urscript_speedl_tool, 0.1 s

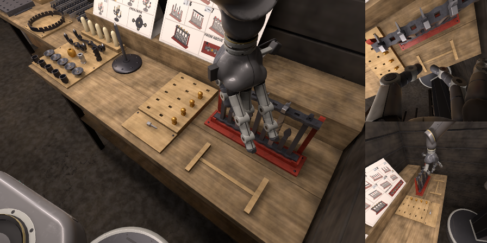R 100 430 379, 4 100 3, 39 1 -92, 18, tips 0 -21 175, 30 120 161, 0 20 178, -30 124 157. Base. Camera 668, -5 79 62, 100 6 0

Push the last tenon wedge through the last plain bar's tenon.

speedl(in_tool([-0.159, -0.138, 0.084, -0.02, 0.04, 0.71]), a=5)
rq_move(224)
set_thumb([0.000, 0.000, 0.000])
set_index([0.000, 0.000, 0.000])
set_middle([0.000, 0.000, 0.000])
set_ring([0.000, 0.000, 0.000])
set_base([0.000, 0.000, 0.00])
